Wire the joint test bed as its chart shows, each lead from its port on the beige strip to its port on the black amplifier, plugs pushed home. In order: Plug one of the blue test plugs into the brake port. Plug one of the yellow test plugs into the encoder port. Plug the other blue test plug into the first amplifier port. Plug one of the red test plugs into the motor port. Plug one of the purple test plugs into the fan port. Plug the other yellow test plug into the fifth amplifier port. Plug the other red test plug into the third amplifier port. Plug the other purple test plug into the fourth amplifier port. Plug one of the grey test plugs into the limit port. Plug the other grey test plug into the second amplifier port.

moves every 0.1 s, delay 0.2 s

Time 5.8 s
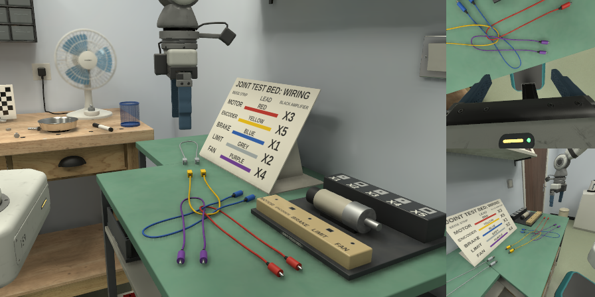C515 R483534428500600500522500403110e409425400

hold
B503500506
B510500520
B520501541
R501501502 B527501560
B531501573
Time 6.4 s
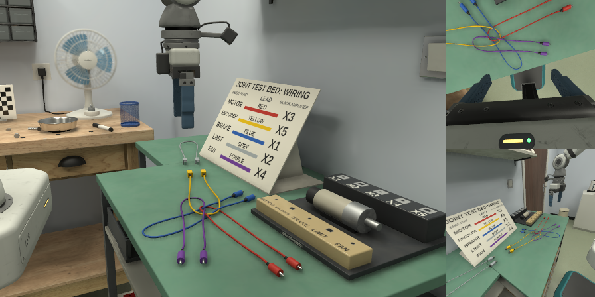C515 R484533431500600500524500403110e411425401

B531502580
B528503574
B518503558
hold
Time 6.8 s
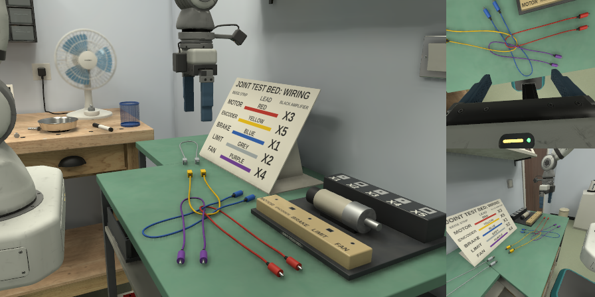C515 R490534448500600500537500407110e420425408

hold
R499499499
hold
hold
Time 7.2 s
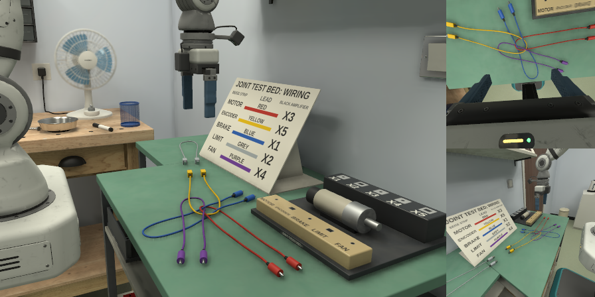C515 R489534455500600500544500410110e424425411

hold
R500489500503502498460 B500500500
R503481501507505497460
R509484504512514501460
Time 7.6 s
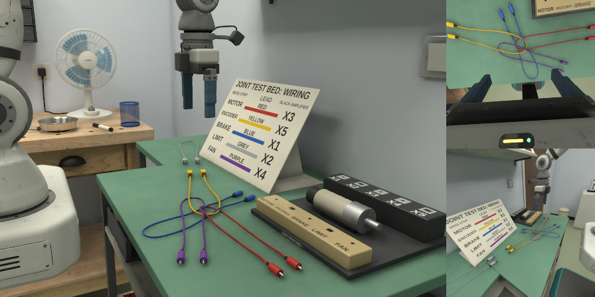C515 R489533455500600501544500410110e424425411

R515495507516523507460
R519508508517528512460
R517515507517529514460
R513519506517529515460
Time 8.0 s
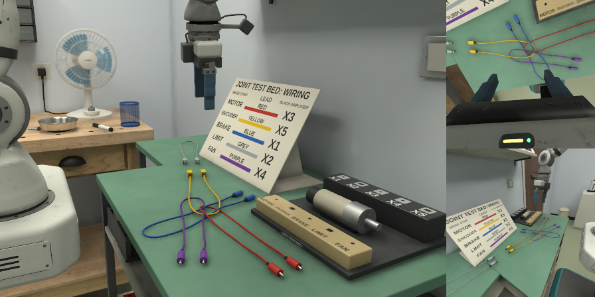C515 R494529457498598519521519404080e422424409

R512520506517530515467
R512522506516530516500
R512522505515531516500
R511523505515531516500
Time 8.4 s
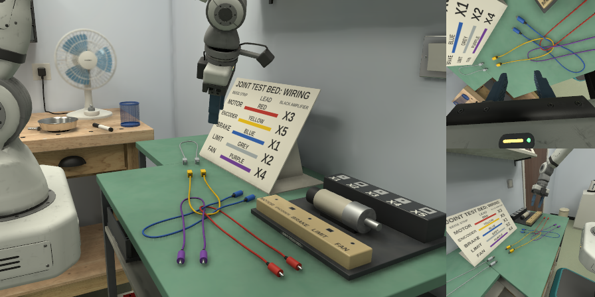C515 R499537460491589544475541412044e433426410

R511524505514532516500
R511525505513532516500
R511526505513533517500
R511527505512533517500
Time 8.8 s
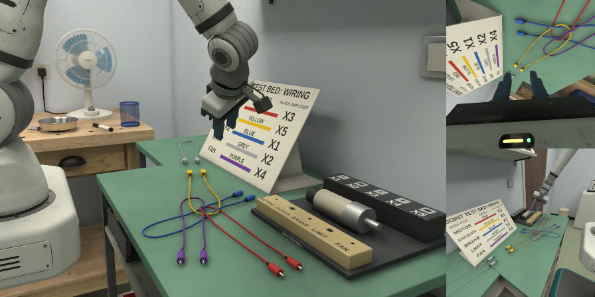C515 R504546462496577564431544443033e446430410

R511528505510534517500
R511530505508534516500
R510531505507534515500
R510532504505533515500
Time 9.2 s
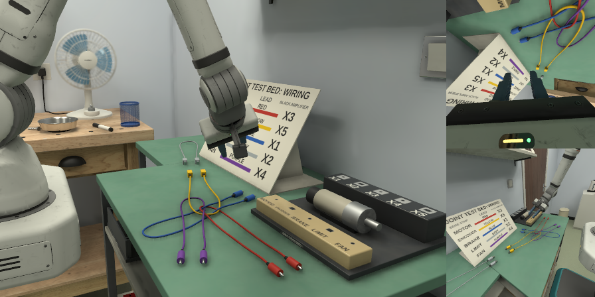C515 R509558464512566574405530489033e458436411

R509533503503532514500
R507534503501529512500
R505534502500524510500
R504529501499515507500
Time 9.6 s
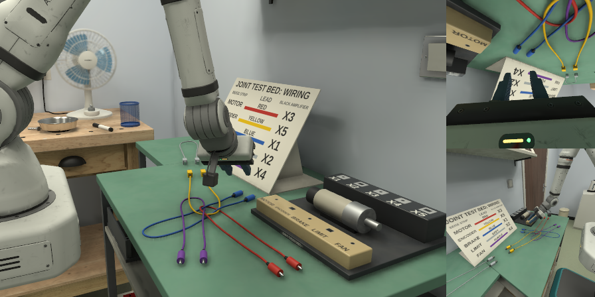C515 R512572465531566568407509535033e467443417

R502521501499507505500
R501510500
R500503500
hold
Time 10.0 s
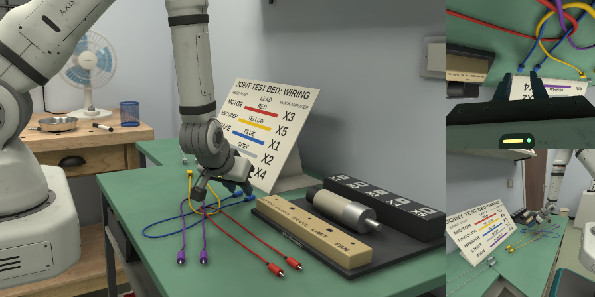C515 R514583466537570561414500551033e474449423

hold
R503500507
R507502514500501500500
R512507523499502500500
R514512525499502500500
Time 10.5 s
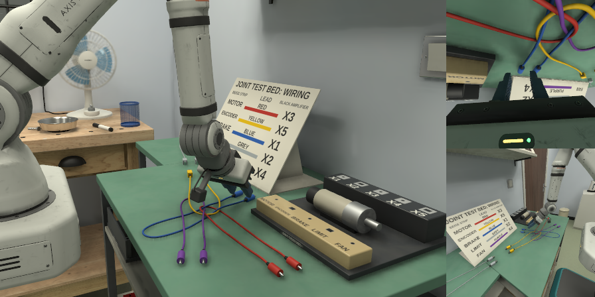C515 R514583467537570561414500551033e475450424

R510514518
R505513507
R501508501
R500503500
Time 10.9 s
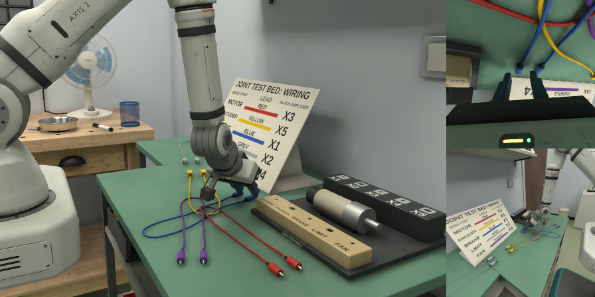C515 R519587476538571559415501553033e477455431

hold
hold
hold
R500502500
R500504500
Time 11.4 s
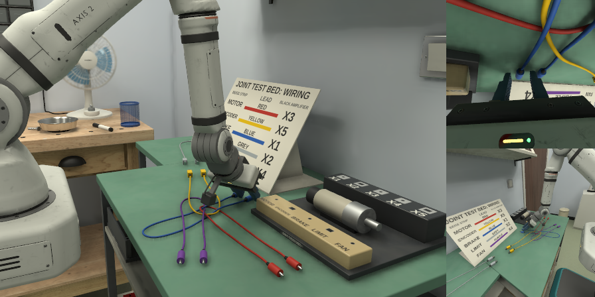C515 R519589476538571559415501553033e479457432

R500505500
R500504500
R500500500
hold
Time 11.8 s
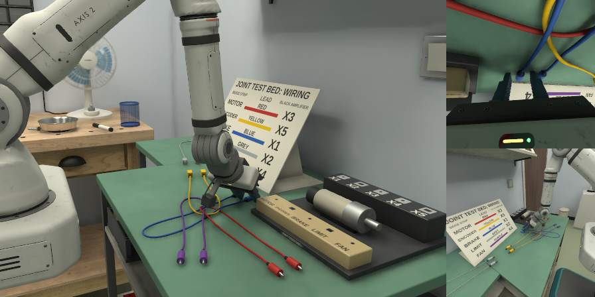C515 R519590476538571560415501553033e479458432

hold
hold
hold
hold
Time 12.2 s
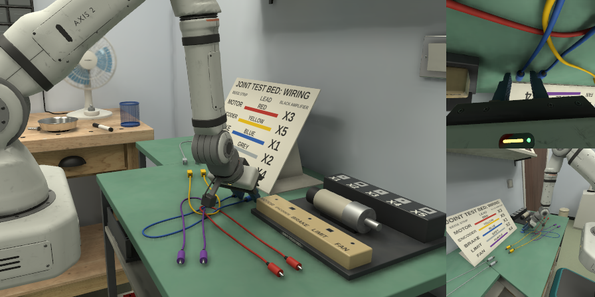C515 R519590476538571560415501553033e479458432

R500499500
R500499500500500500467
hold
hold
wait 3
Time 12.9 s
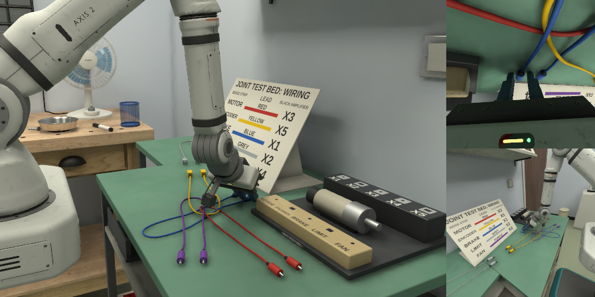C515 R519590476538571560415501553018e479457432

hold
hold
R500489498502500500500
R502478496505500500500
R505472491511500504500
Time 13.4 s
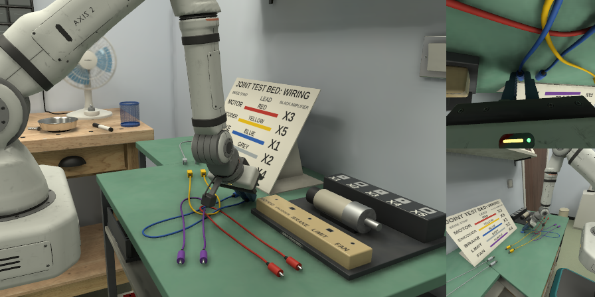C515 R519590476538571560415501553013e479457432

R508474486516498509500
R511479481517496513500
R512483479515494515500
R511486478512492516500
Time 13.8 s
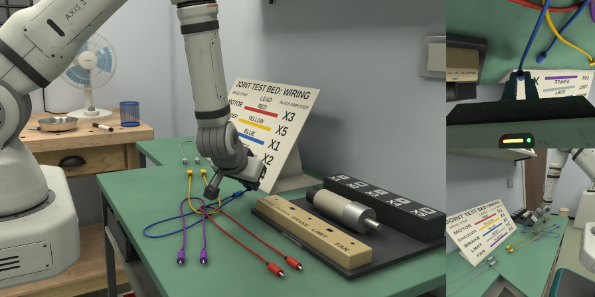C515 R521580473534564569415489552013e478453424

R511488478509489517500
R512490477504487517500
R512491477499484516500
R512492477493483515500
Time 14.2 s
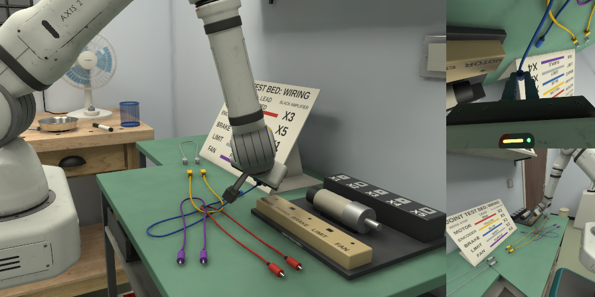C515 R526574464513555582416462539013e483455410

R512492477487482514500
R512493477481482512500
R512494477477483510500
R511495479474485509500
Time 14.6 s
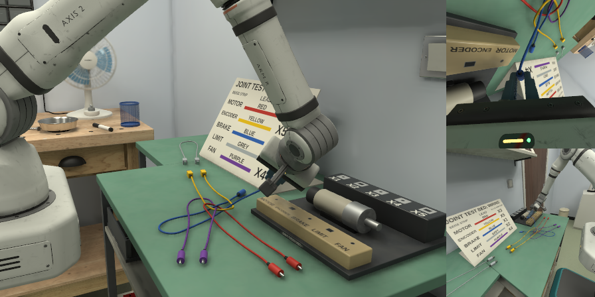C515 R531571454481561577419446523013e487460405

R510495480471487507500
R509496482470489505500
R509496483469491503500
R509497484468493501500
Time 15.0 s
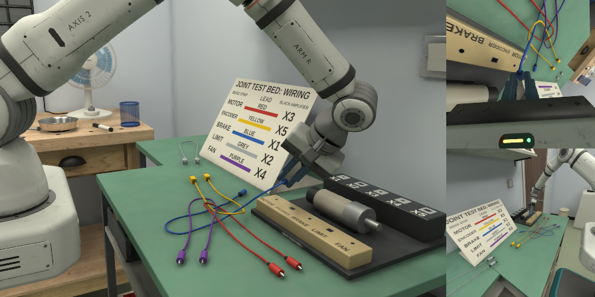C515 R536568445458579546422443526013e489462410

R509497485468495499500
R508498486468496498500
R508499485468496497500
R508502485467496496500
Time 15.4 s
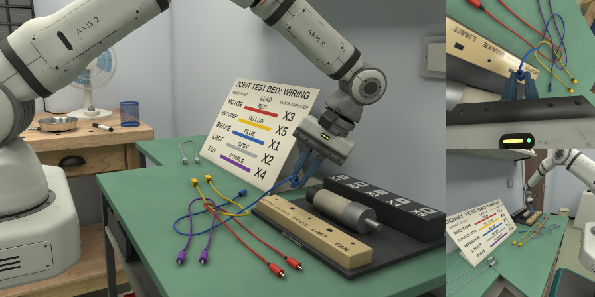C515 R540567438454589504420456541013e490465418

R507503486468497495500
R507508487470498494500
R507512487474498494500
R505516491482498497500
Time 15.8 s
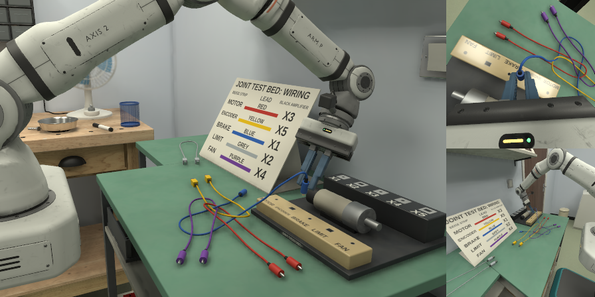C515 R543567431459583462417482552013e491471428

R502516495490499500500
R500511499
R499505500
hold
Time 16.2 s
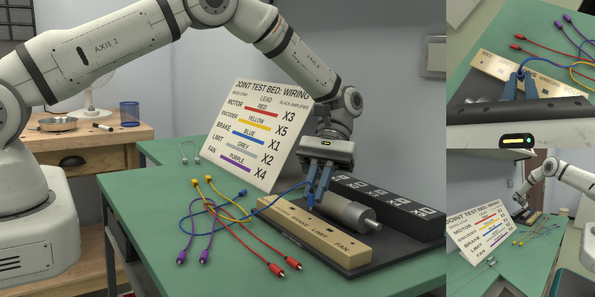C515 R546573427463571440415500553013e495480434

hold
hold
R500502501
R499504501
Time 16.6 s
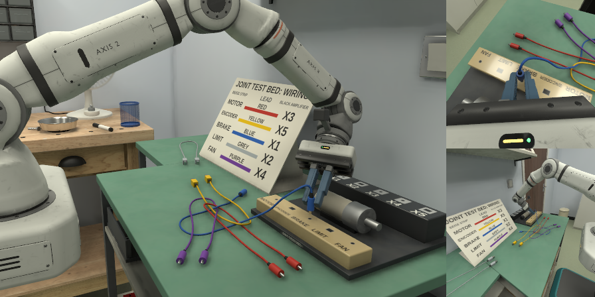C515 R546574427463571440415500553013e495481434

R499506501
R500505500
R500505500
R500505500
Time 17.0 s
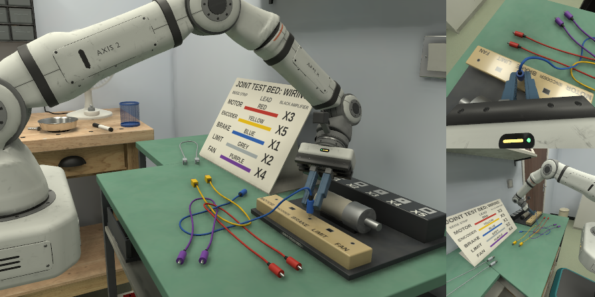C515 R545576428463571440415500553013e495482434

R499505500
R499505500
R499506500
R499508500
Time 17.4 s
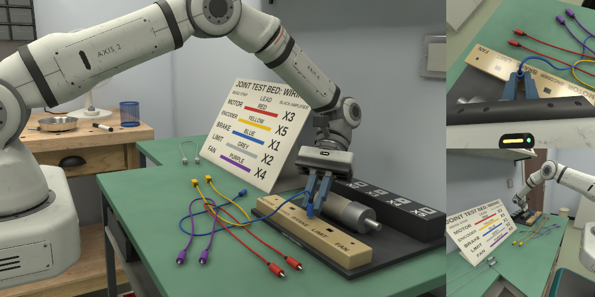C515 R546577428463571440415501553013e496483434

R499509500
R499510500
R499511500
R499509500
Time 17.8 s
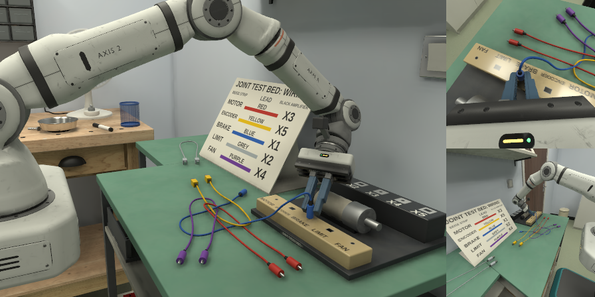C515 R546579428463570439415501553013e496484435

R499510500502500500500
hold
R501501501501500500500
hold
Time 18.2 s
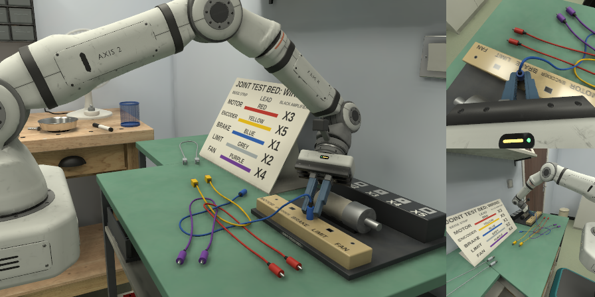C515 R546579428463570439415501553013e497485435

hold
hold
hold
hold
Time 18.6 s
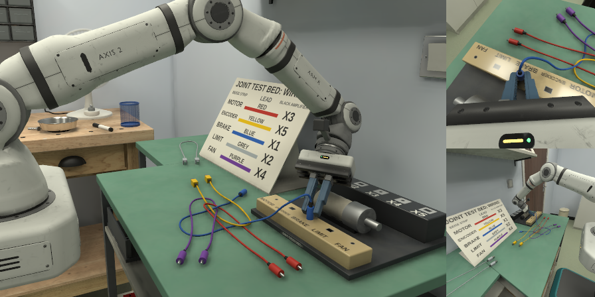C515 R546579428462570439415500553013e497485435

R501500502502500499500
R501499502502500499518
hold
hold
R500499501
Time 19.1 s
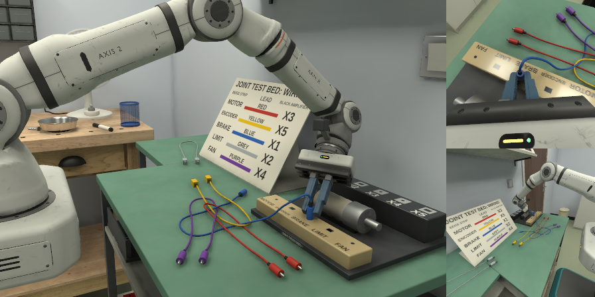C515 R546579428463571440415500553015e496485435

hold
hold
R500498501
R503491506501499498500
R508481514502497496500
